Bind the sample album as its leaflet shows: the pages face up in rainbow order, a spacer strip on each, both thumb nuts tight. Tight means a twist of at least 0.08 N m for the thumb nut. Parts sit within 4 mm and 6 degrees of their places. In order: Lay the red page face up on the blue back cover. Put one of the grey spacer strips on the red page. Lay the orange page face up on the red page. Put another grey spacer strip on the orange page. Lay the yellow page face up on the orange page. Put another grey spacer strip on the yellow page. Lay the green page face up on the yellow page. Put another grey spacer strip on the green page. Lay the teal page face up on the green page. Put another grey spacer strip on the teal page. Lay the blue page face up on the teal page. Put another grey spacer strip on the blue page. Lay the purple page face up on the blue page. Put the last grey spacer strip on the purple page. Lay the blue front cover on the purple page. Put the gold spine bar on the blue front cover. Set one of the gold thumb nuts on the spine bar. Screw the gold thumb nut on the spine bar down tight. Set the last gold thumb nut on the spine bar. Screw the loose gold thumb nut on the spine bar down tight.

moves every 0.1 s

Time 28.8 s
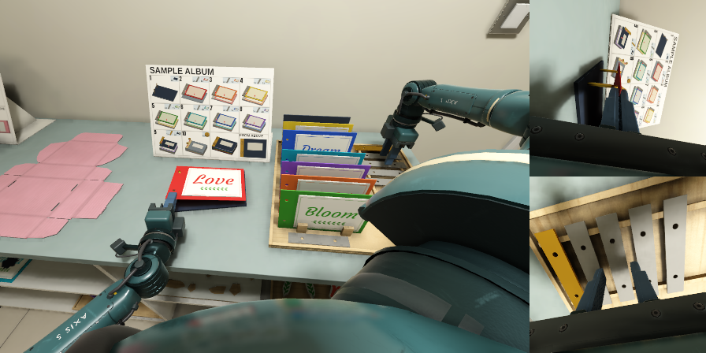C544 R597610388499600499491499400036e603535316 L437604347488509599513401510001e400590231 E464544

R500515499500500500503 L500502501
R500507499 L500502500
R500505500500500500496
L500501500
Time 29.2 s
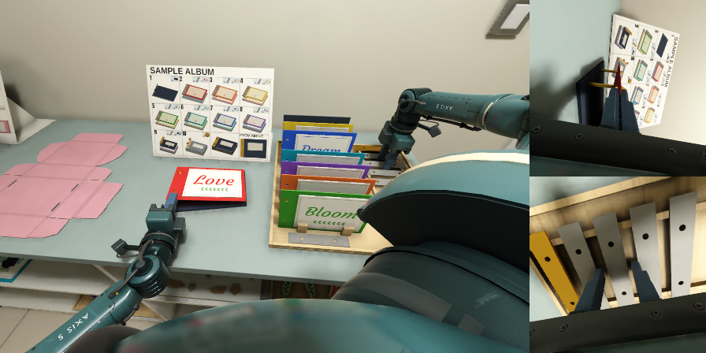C544 R597613388499600500491500400035e602536317 L437605347488509599513401510001e400591232 E464544

R500505499499500500484
hold
hold
hold
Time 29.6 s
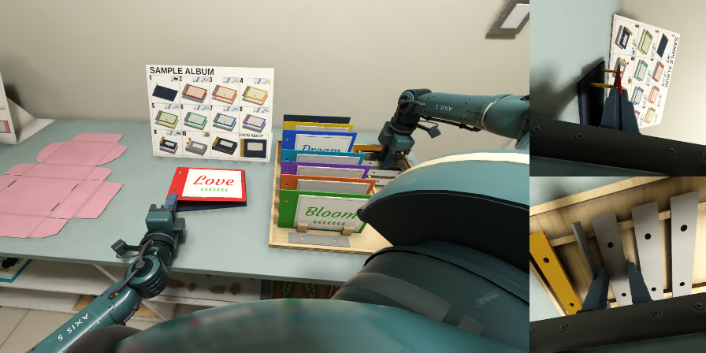C544 R597614388499600500491500400027e602536317 L437605347488509599513401510001e400591231 E464544

R500500499
R500489499500500500490
R500476500
R500468500
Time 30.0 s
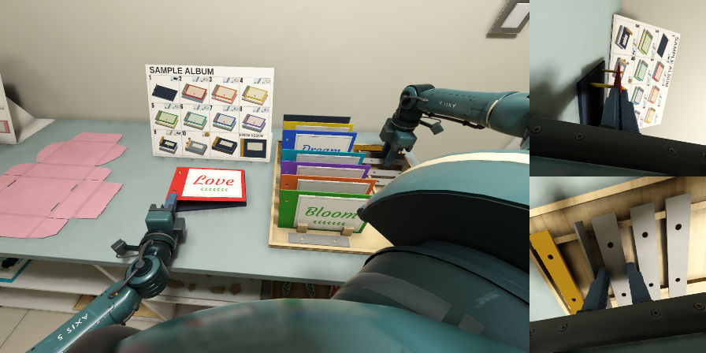C544 R597609388499600500491500400027e603535316 L437605347488509599513401510001e400591231 E464544

R499471501
R500483501
R500494500
hold
